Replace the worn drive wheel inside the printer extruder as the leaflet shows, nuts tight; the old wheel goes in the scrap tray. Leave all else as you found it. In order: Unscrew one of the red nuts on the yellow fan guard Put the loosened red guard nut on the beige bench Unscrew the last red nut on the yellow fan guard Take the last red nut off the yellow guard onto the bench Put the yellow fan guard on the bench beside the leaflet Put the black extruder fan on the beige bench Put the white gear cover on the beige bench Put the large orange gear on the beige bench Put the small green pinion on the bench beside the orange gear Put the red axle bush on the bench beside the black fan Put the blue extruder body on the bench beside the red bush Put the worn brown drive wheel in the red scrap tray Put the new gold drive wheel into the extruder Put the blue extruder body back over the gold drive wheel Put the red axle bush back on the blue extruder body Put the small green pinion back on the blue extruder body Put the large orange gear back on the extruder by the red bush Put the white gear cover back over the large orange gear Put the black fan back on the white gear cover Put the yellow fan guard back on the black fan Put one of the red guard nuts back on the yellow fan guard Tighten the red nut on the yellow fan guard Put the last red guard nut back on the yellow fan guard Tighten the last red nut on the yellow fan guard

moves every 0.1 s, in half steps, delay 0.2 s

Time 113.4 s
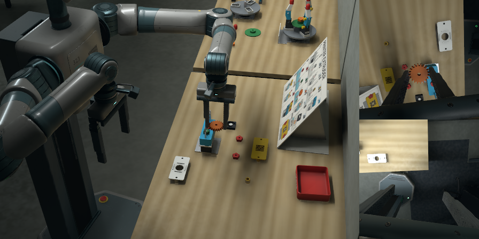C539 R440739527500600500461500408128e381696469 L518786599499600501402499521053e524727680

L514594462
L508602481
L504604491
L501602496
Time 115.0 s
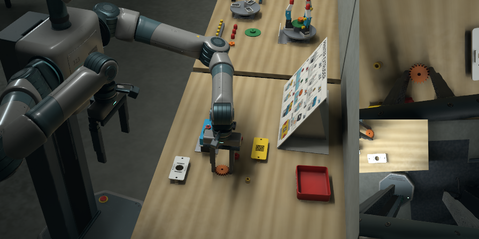C539 R440739527500600500461500408128e381696469 L522827586500600500402500521053e519750668

hold
L502502498
L502492498e506484511
L500478498e508476510
L501448496e512464513
L501424496
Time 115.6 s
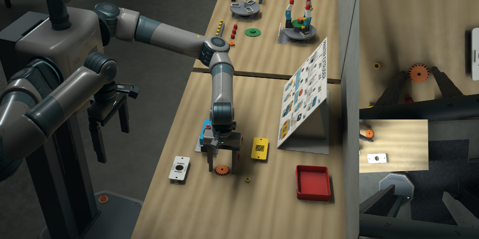C539 R440739527500600500461500408128e381696469 L522826586500600500402500520072e519750669

L503398497
L502384498
L498380508
L492382519502500500470
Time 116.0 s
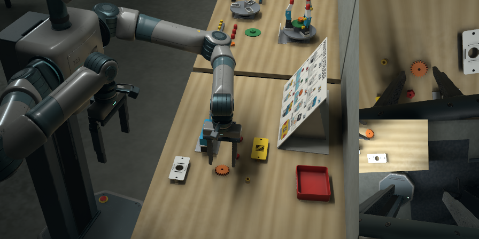C539 R440739527500600500461500408128e381696469 L522815586501600500402501520072e521743669

L479396542
L467416567e511450574
L458448591e507470600
L453474605e503484613
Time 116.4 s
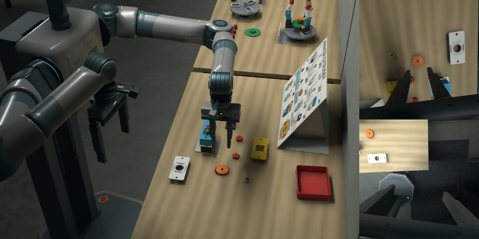C539 R440739527500600500461500408128e381696469 L521796588501600500402501520043e523732672

L451502606e497502612
L457522595502500502500e492514605
L470550565e490528576
L482568535
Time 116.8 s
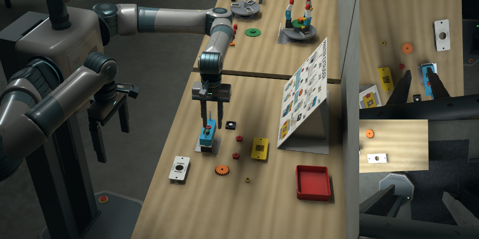C539 R440739527500600500461500408128e381696469 L513787606501600500402502521042e524728688

L494570511
L500554502
L500532498
hold
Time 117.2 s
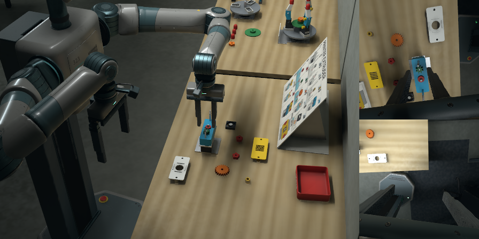C539 R440739527500600500461500408128e381696469 L509796615501600500402501521042e523734696

hold
hold
hold
L502512498
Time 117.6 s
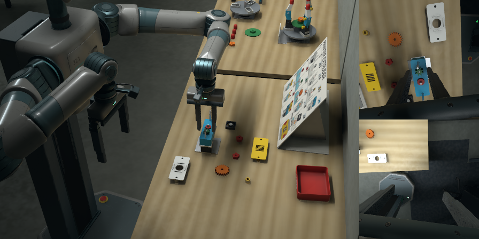C539 R439739527500600500461500408128e381696469 L508800615500600500402500521042e522736696

L502522498
L502530498500502502500
L500528498
L502520498
L500512498
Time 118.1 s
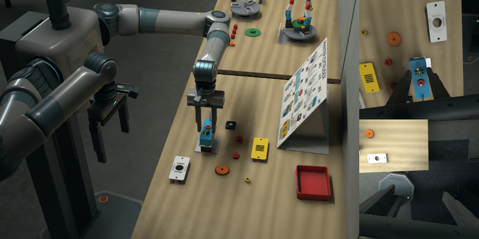C539 R440739527500600500461500408128e381696469 L509803615500600500402500521042e522737697

hold
hold
L501502496500500500468
hold
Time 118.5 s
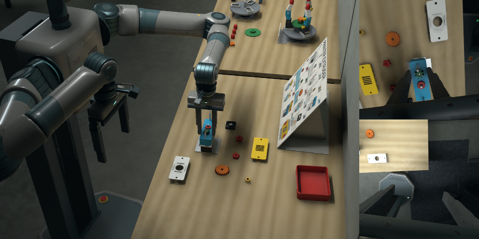C539 R440739527500600500461500408128e381696469 L509805615500600500402500521042e522739697

hold
hold
L501500496
L501490496
L501476496
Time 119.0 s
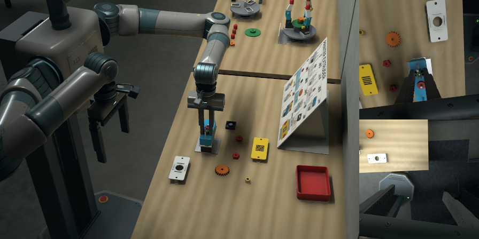C539 R440739527500600500461500408128e381696469 L509805615500600500402500521021e522739697

L503456497
L503440497
L501430496
L499430494
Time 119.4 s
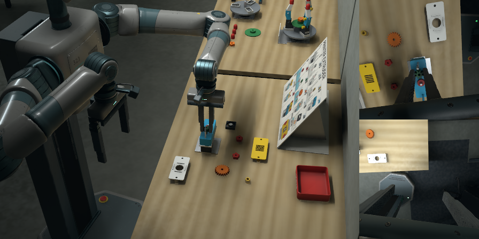C539 R440739527500600500461500408128e381696469 L509800615500600500402500521021e522737697

L497438475502500500500
L492452451
L486480419
L480508400e504496413
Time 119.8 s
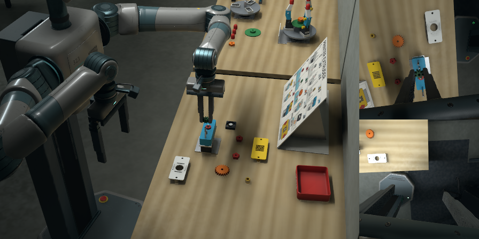C539 R439739527500600500461500408128e381696469 L508789614500600500402500521021e523730695

L480540402e499514416
L484562419e495532438
L491582447e493550468
L495592466e491558486
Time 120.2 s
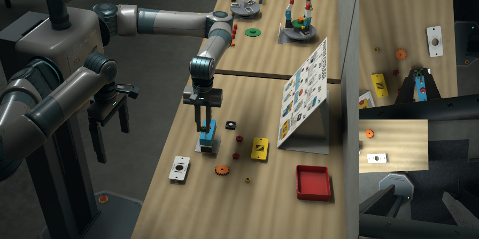C539 R439739527500600500461500408128e381696469 L505790598500600501402499521021e524729679

L497598483e491556502
L500600492
L501600496
L500598498
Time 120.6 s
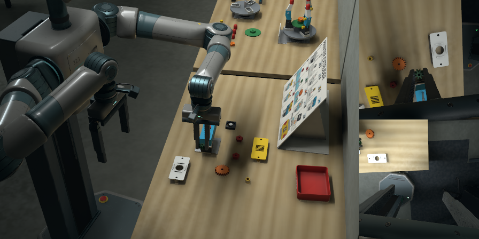C539 R440739527500600500461500408128e381696469 L504805593499600501402499521021e522738673

L500588498
L500574498
L502554498
L500538498
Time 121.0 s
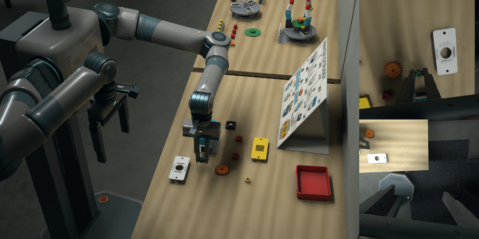C539 R440739527500600500461500408128e381696469 L504819593499600501402499521021e520747673

L501522496
hold
hold
hold
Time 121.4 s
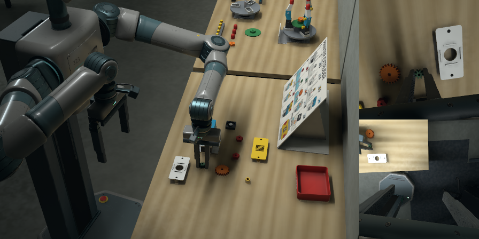C539 R440739527500600500461500408128e381696469 L504826593500600500402500521021e519752674

L502504498500500500520
hold
hold
L500502498
L500500498
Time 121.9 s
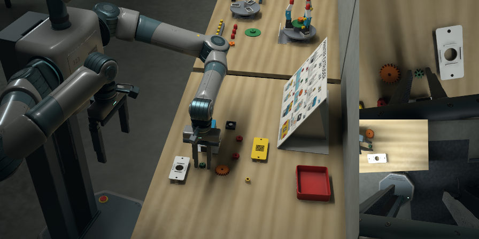C539 R440739527500600500461500408128e381696469 L504826593500600500402500521041e519752674

L500490498
L501476496
L501448496
L501424496
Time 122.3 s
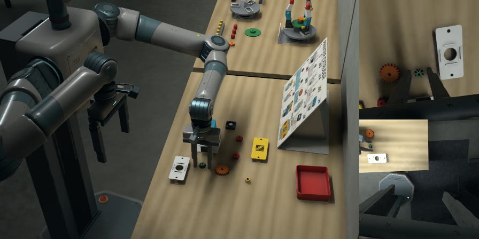C539 R440739527500600500461500408128e381696469 L504825593500600500402500521041e519751674

L502398498
L502384500e517426508
L505378507
L506382522
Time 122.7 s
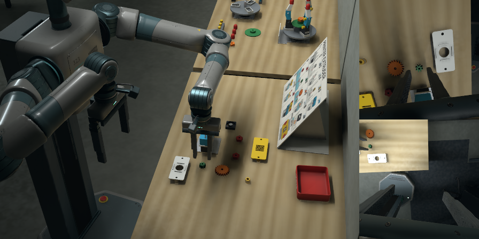C539 R440739527500600500461500408128e381696469 L504812593500600500402500521041e521745674

L512398550
L516420577
L523450601
L525476612
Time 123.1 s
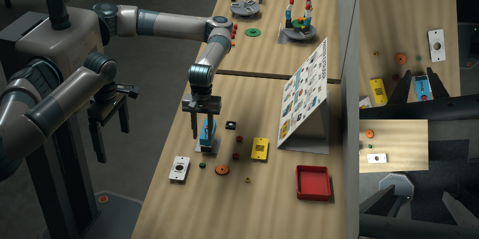C539 R439739527500600500461500408128e381696469 L505792598500600500402500521041e523733677

L525504612
L522524601
L516550569
L509568537
